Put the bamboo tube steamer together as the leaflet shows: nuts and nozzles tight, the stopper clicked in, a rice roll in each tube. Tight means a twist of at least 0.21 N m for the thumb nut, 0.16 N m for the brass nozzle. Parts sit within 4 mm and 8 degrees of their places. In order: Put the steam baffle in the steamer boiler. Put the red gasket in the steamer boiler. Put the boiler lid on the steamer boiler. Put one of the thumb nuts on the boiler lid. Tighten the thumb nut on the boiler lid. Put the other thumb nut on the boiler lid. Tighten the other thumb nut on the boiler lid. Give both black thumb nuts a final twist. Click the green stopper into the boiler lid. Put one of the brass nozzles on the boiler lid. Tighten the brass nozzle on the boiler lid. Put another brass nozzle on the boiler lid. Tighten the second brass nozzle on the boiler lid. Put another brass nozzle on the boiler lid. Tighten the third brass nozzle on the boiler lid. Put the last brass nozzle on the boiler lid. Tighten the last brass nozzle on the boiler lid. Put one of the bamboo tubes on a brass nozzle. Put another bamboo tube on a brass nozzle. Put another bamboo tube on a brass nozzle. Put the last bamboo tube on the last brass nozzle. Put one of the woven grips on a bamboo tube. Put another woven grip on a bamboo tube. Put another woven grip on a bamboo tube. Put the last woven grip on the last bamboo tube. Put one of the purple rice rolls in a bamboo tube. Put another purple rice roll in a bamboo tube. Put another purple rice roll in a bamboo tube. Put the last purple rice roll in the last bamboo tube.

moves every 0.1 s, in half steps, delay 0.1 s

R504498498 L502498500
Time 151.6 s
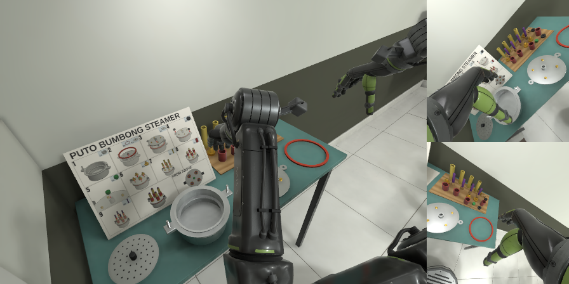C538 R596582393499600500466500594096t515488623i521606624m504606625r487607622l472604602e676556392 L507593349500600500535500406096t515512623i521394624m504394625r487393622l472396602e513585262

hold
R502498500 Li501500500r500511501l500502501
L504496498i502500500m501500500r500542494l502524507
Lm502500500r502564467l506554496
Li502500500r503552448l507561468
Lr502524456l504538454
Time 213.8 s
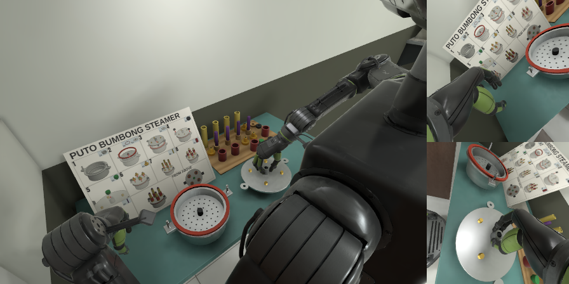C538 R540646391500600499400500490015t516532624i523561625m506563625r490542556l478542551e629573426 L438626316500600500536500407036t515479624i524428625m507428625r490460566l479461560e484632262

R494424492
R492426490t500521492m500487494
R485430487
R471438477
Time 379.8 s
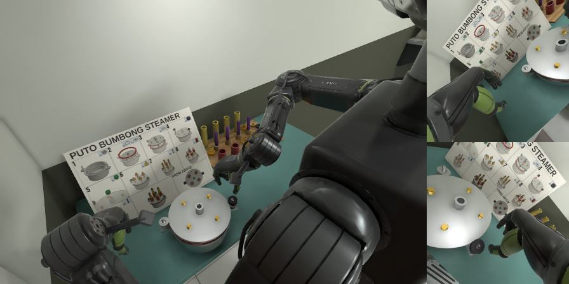C538 R503637364499600500418499557029t515517625i515577626m506543574r490540566l479539560e560577417 L438626316501600500536500407036t515479624i524428625m507428625r490460566l479461560e484632262

R504498500500468502500
R502498502500470500500
R502498502500480500500
hold
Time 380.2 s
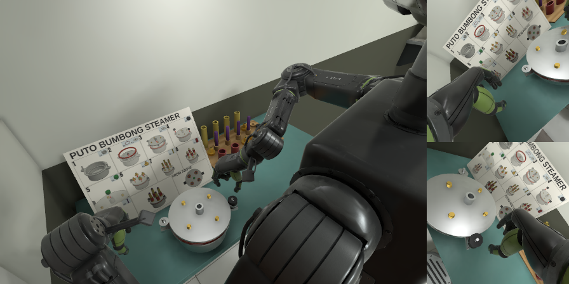C538 R503637364499600500407499537029t515517625i515577626m506543574r490540566l479539560e565574420 L438626316500600500536500407036t515479624i524428625m507428625r490460566l479461560e484631261

hold
R504478500
R504458502
R509442514
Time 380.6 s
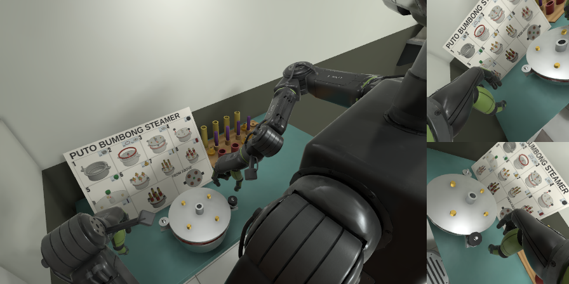C538 R503636364499600500406499533029t515517625i515577626m506543574r490540566l479539560e566573421 L438626316501600500536500407036t515479624i524428625m507428625r490460566l479461560e484631261

R517438529500498500500e535454520
R531452555498492500500
R542472576498488500500
R550486590500486500500e624476532
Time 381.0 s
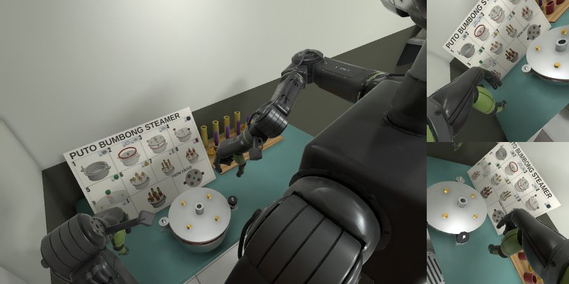C538 R506624371499600500405499531029t515517625i515577626m506543574r490540566l479539560e575564426 L438626315501600500536500407036t515479624i524428625m507428625r490460566l479461560e484632262

R554492592500486500500
R552498592500486500500
R550502588500488498500
R548500588500488498500
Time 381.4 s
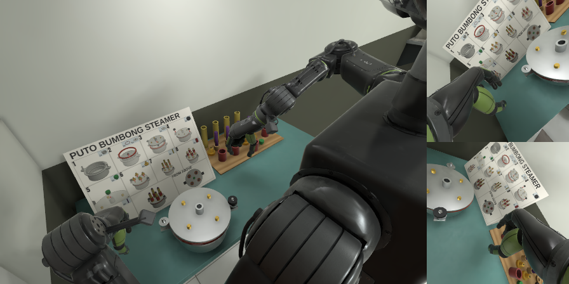C538 R517623390499600499402499521029t515517625i515577626m506543574r490540566l479539560e602561431 L438626316501600500536500407036t515479624i524428625m507428625r490460566l479461560e484632262

R550496590500486500500e601486485
R550496590500486500500
R550498588500488500500
R550500588500488500500
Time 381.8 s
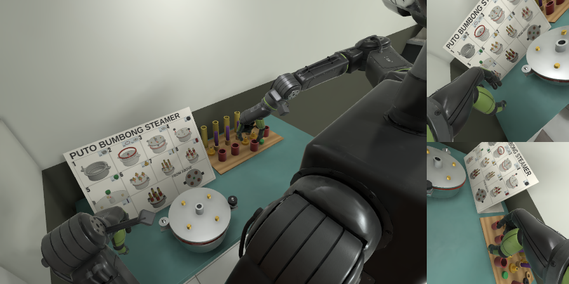C538 R527623410499600499401499512029t515517625i515577626m506543574r490540566l479539560e624559428 L438626316500600500536500407036t515479624i524428625m507428625r490460566l479461560e484631262

R550498590500486500500
R550496590500486500500
R548496588502486500500
R548498588502486498500
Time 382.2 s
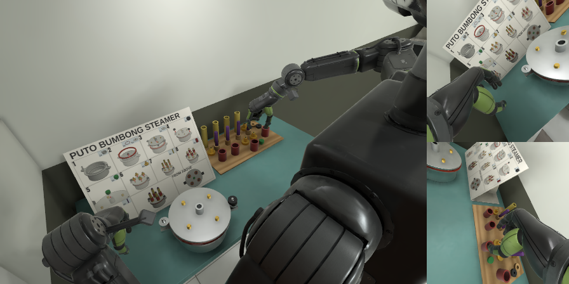C538 R538623429499600498400499503029t515517625i515577626m506543574r490540566l479539560e636560423 L438626316500600500536500407036t515479624i524428625m507428625r490460566l479461560e484631262

R546500588500486498500
R538508590500486500500
R526514593500486500500e471504511
R514520593502486500500
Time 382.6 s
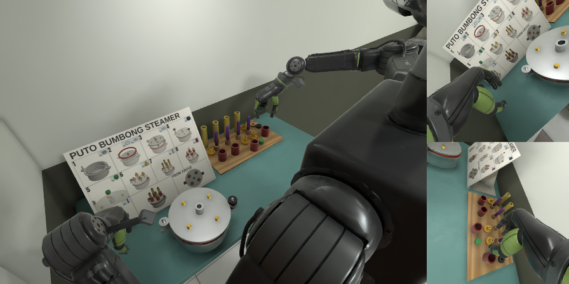C538 R547623449500600498400499493029t515517625i515577626m506543574r490540566l479539560e638562423 L438626316500600500536500407036t515479624i524428625m507428625r490460566l479461560e484631262

R504524594502486500500t500501500i500499500
R498532590502486500500
R496540582502488500500
R499556556502492500500
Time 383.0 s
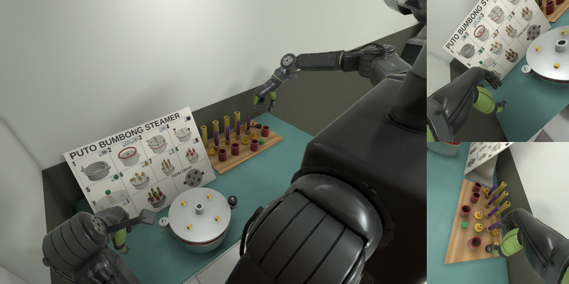C538 R549629469500600498402499482028t515517625i515577626m506543574r490540566l479539560e625565428 L438626316500600500536500407036t515479624i524428625m507428625r490460566l479461560e484631261

R501566528
R504560510
R502544502e480518501
R502522500
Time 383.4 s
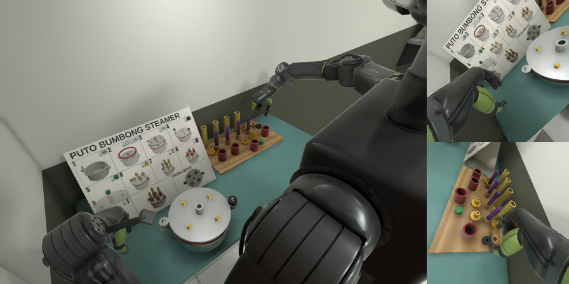C538 R548642478500600498402499478028t515517625i515576626m506543574r490540566l479539560e614574429 L438626316500600500536500407036t515479624i524428625m507428625r490460566l479461560e485631261

hold
hold
hold
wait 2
R500496496
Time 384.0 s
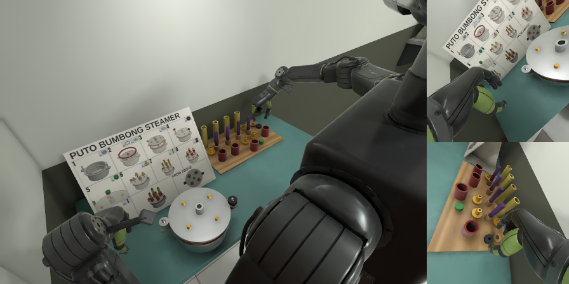C538 R549645478500600498402499479028t515517625i515576626m506543574r490540566l479539560e613574429 L438626316500600500536500407036t515479624i524428625m507428625r490460566l479461560e484631261

hold
hold
hold
R500504498500498500500
R500510500500496500500t500501500i500499500
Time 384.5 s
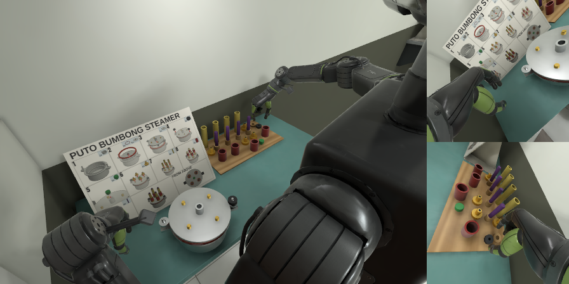C538 R548645478500600499402499479028t515517625i515576626m506543574r490540566l479539560e613574429 L438626316500600500536500407036t515479624i524428625m507428625r490460566l479461560e484631261

R498516502500494500500
R498520504502494498500t500502500i500498500
R498526502
R500528502502496500500
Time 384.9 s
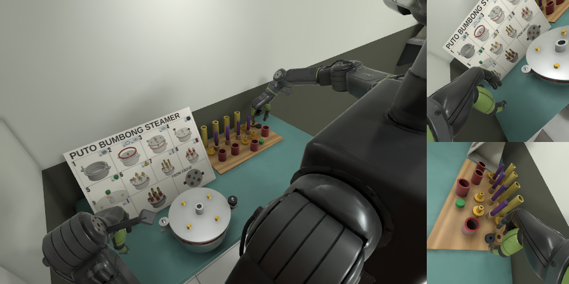C538 R548650479500600499403500475026t515518625i515575626m506543574r490540566l479539560e609577429 L438626316500600500536500407036t515479624i524428625m507428625r490460566l479461560e484631261

R500526500
R500522498
R502518498500500500500
R502512498
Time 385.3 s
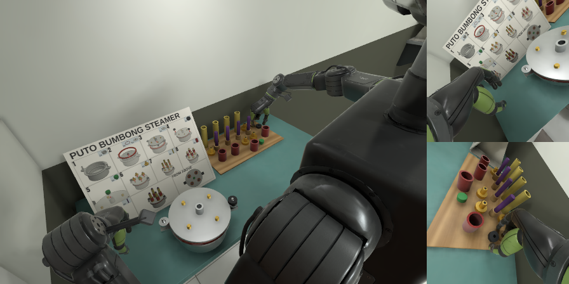C538 R548656479500600499404500473025t515519625i515575626m506543574r490540566l479539560e605581429 L438626316500600500536500407036t515479624i524428625m507428625r490460566l479461560e484631261

hold
hold
hold
R502498498t500504499i500496499
R502500498t500508499i500492499m500500498r500501498l500500498
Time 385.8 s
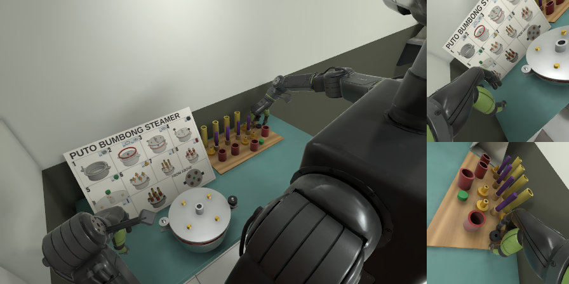C538 R548657479500600499404500473025t515519625i515575626m506543574r490540566l479539560e604582428 L438626316500600500536500407036t515479624i524428625m507428625r490460566l479461560e485631261

Rt500510500i500489500m500501500r500501500l501500500
R502498498t500503500i500497500l501500500
Rt500498500i500501500m500500501r500500501l500500501
Rt500504499i501496499
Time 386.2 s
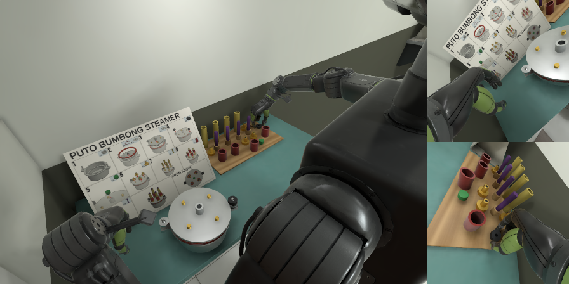C538 R548657479500600499404500473015t515526625i515568625m506544574r490541566l479539559e604582428 L438626316500600500536500407036t515479624i524428625m507428625r490460566l479461560e484631261

Rt500510498i501490498m500500497r500500497l500500498
Rt501514497i502486497m500500497
Rm500500497r500500497l501500497
Rt502514496i502487496m500500497r500500497l501500497
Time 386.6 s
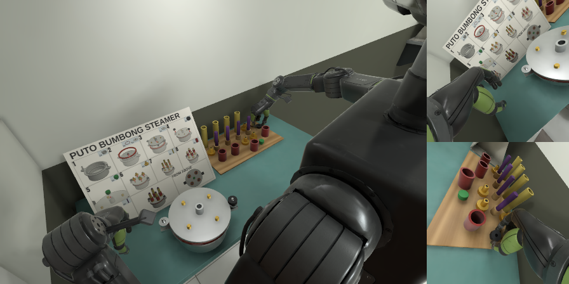C538 R548657479500600499404500473013t515527624i516566625m506544572r490541563l479539558e604582428 L438626316500600500536500407036t515479624i524428625m507428625r490460566l479461560e484631261

Rm500500497
Ri501487496m500500497r500500497l500500498
Rm500500497r500500497l500500498
hold
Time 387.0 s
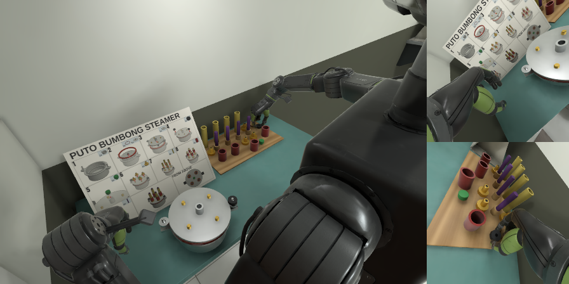C538 R548657479500600499404500473012t515528624i516566625m506544568r490541560l479539555e604582428 L438626316500600500536500407036t515479624i524428625m507428625r490460566l479461560e484631261

R500496498m500500497r500501497l500501498
R502486498
R502476498500502500500m500500497
R502464500500504500500m500501498r499501499l500501499
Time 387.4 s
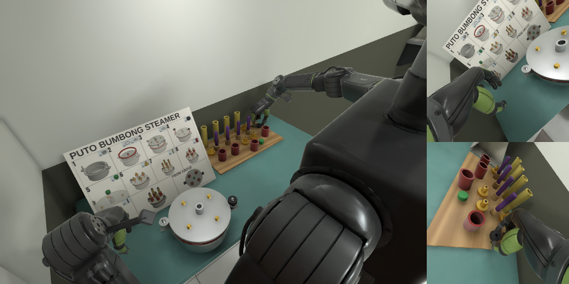C538 R548656479500600499404500474012t515528624i515566625m506544565r490541557l479540552e604582428 L438626316500600500536500407036t515479624i524428625m507428625r490460566l479461560e484631261

R502454498500504500500
R502446496500504500500
R500442492500504500500e526462505
R497440480500506502500
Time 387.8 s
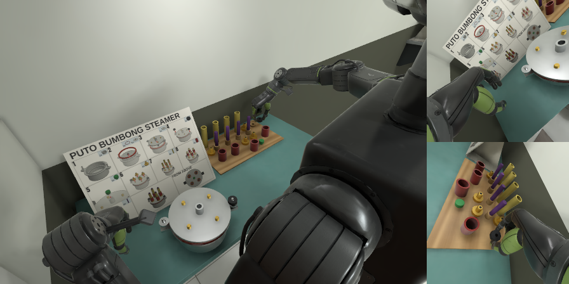C538 R548646479500600499403500477013t515528624i515566625m506545563r490542557l478541552e610577429 L438626316500600500536500407036t515479624i524428625m507428625r490460566l479461560e484631261

R498440466498506500500
R499440444498508500500
R496442424500510500500
R496442412500510500500
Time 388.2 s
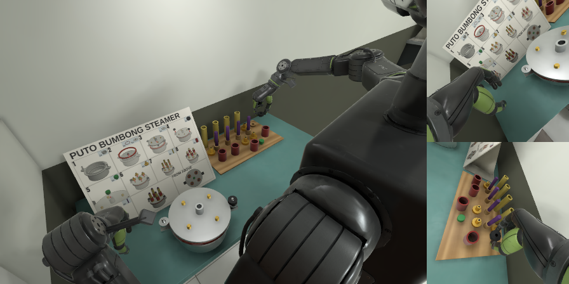C538 R548634470500600499402500482013t515528624i515566625m506545563r490542557l478541552e621568428 L438626316501600500536500407036t515479624i524428625m507428625r490460566l479461560e484631261

R494446406500510500500
R485454405498510500500e543474482
R478466405498508500500
R466474406
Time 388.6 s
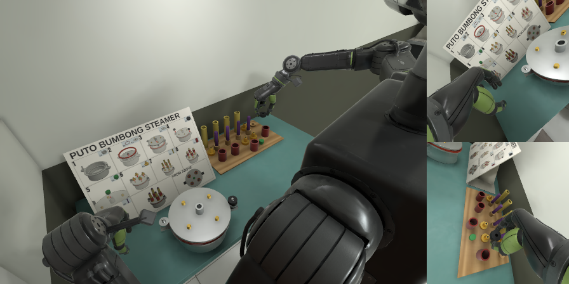C538 R545624451500600499401500490013t515528624i515566625m506545563r490542557l478541552e634562424 L438625316500600500536500407036t515479624i524428625m507428625r490460566l479461560e484631261

R460482408498502500500
R456484408e480484507
R454490408
R452494408
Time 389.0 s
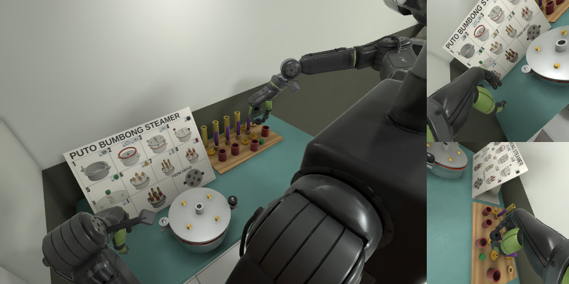C538 R536620431500600499400500491013t515528624i515566625m506545563r490542557l478541552e634559424 L438626316501600500536500407036t515479624i524428625m507428625r490460566l479461560e484631261

R450496408500502500500
R450496408e441482517
R450494410
R452492410498502502500
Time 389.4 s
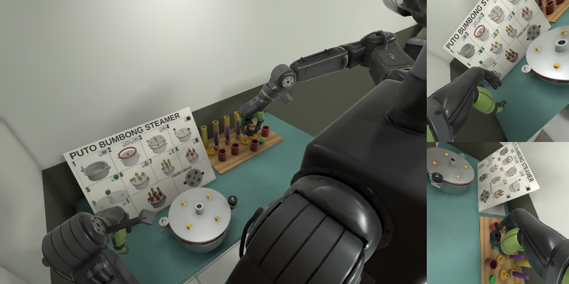C538 R525620412500600499400500492013t515528624i515566625m506545563r490542557l478541552e624556428 L438626316500600500536500407036t515479624i524428625m507428625r490460566l479461560e484631262

R452494408
R454494412e418488508
R456494412500502500500
R454494412
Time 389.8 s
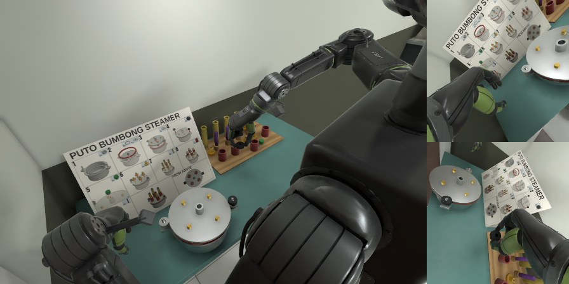C538 R515619393500600498400500492013t515528624i515566625m506545563r490542557l478541552e607553430 L438626316500600500536500407036t515479624i524428625m507428625r490460566l479461560e484631261

R452496412
R450498414
R450498416e397500475
R446500422
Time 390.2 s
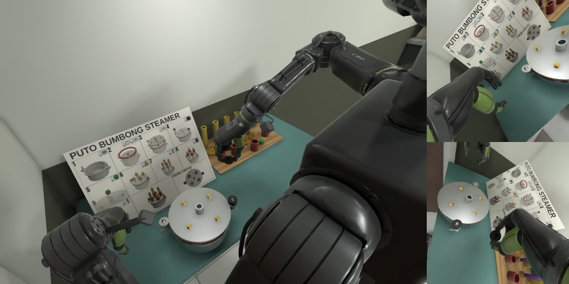C538 R503618374500600498400500493013t515528624i515566625m506545563r490542557l478541552e586554428 L438626316500600500536500407036t515479624i524428625m507428625r490460566l479461560e484631261

R441500431500496502500
R435502435500494502500
R431502441500494502500e416504452
R431502443500492502500
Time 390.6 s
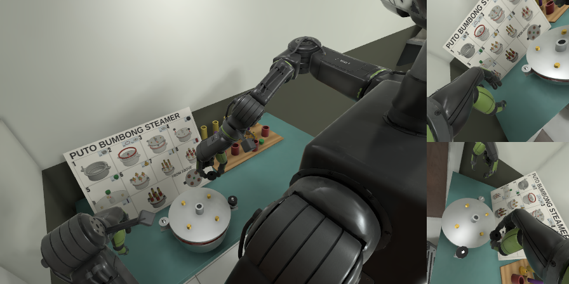C538 R489619359500600499400500490013t515528624i515566625m506545563r490542557l478541552e565555421 L438626316501600500536500407036t515479624i524428625m507428625r490460566l479461560e484632262

R431502445500492502500
R429504447500492502500
R432508451500492500500
R440508457500494502500e450532452
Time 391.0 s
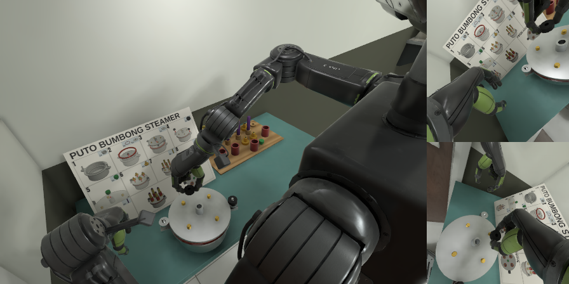C538 R474621348500600499401500484013t515528624i515566625m506545563r490542557l478541552e550556410 L438626316501600500536500407036t515479624i524428625m507428625r490460566l479461560e484632262

R452508464500496502500e462550464
R465510474e475554471
R473510479500498502500e481554473
R479514483e485550475
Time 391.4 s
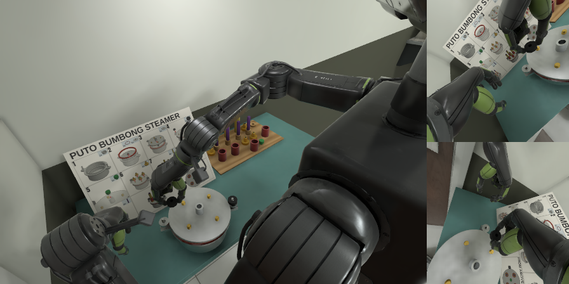C538 R463623340500600499402500482013t515528624i515566625m506545563r490542557l478541552e541565401 L438626316501600500536500407036t515479624i524428625m507428625r490460566l479461560e484632262

R479516485500498502500e487546475
R481520485e487544473
R483514485
R487510489
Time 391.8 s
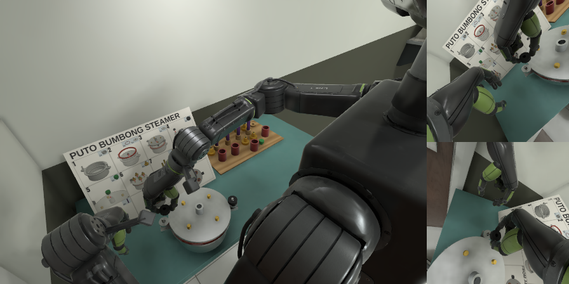C538 R458627337500600499402500480013t515528624i515566625m506545563r490542557l478541552e538575396 L438626316501600500536500407036t515479624i524428625m507428625r490460566l479461560e484631262

R492506492
R498502496
hold
hold
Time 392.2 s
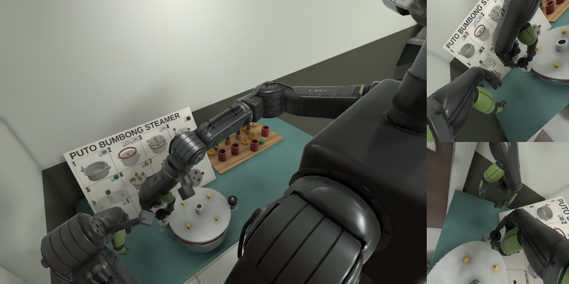C538 R456629335500600499402499480013t515528624i515566625m506545563r490542557l478541552e537577393 L438626316501600500536500407036t515479624i524428625m507428625r490460566l479461560e484631262

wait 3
R504498502
hold
hold
R504498500
hold
hold
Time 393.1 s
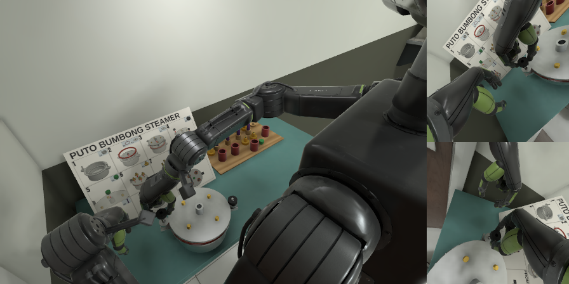C538 R456629336499600499402499480013t515528624i515566625m506545563r490542557l478541552e537577394 L438626316501600500536500407036t515479624i524428625m507428625r490460566l479461560e484631262

R504500500
R502502500
R502504498
R502506498
R502506498
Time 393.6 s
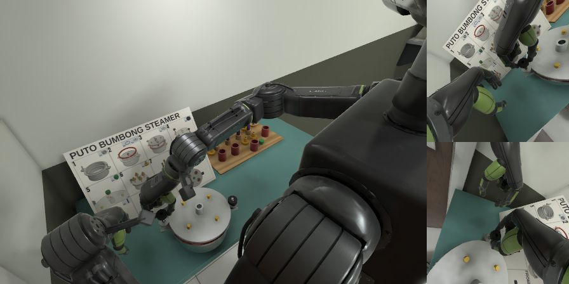C538 R456630336500600499402499480013t515528624i515566625m506545563r490542557l478541551e537577393 L438626316501600500536500407036t515479624i524428625m507428625r490460566l479461560e484631262

R502504498
R504502498
R504502498
R502504500
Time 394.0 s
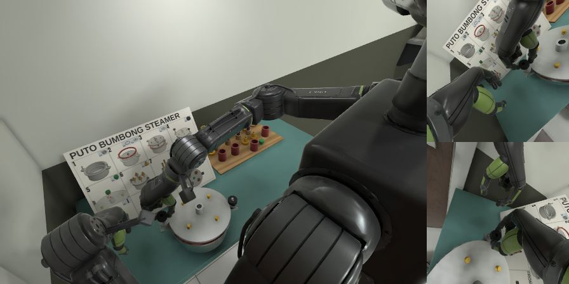C538 R456631335500600499402499480013t515528624i515566625m506545563r490542557l478541552e537578393 L438626316501600500536500407036t515479624i524428625m507428625r490460566l479461560e484631262

R502504500
R502504500t501513497r500501499l500501499
R502504500
R502506500
